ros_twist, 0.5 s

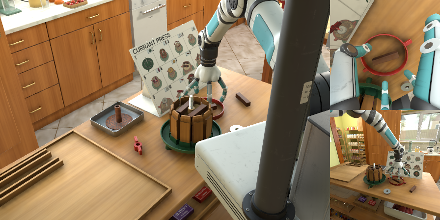R 708 -132 69, -1 0 -100, -97 -24 0, 105, tips 0 -61 147, 112 -37 129, 36 49 147, -35 49 147, -112 -36 130. Base. Camera -372 504 847, 77 -32 -56, -40 -92 -3

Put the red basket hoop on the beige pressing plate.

twist: {linear: {x: -0.001, y: 0.001, z: -0.013}, angular: {x: 0.00, y: 0.00, z: 0.00}}
gripper: {position: 0.146}
thumb: {thumb_x: 0.000, thumb_y: -0.035, thumb_z: 0.000}
index: {index_x: 0.000, index_y: 0.000, index_z: 0.000}
middle: {middle_x: 0.021, middle_y: 0.027, middle_z: 0.001}
ring: {ring_x: -0.020, ring_y: 0.027, ring_z: 0.001}
little: {little_x: 0.000, little_y: 0.000, little_z: 0.000}
cmd_vel: {linear: {x: 0.000, y: 0.000}, angular: {z: 0.000}}
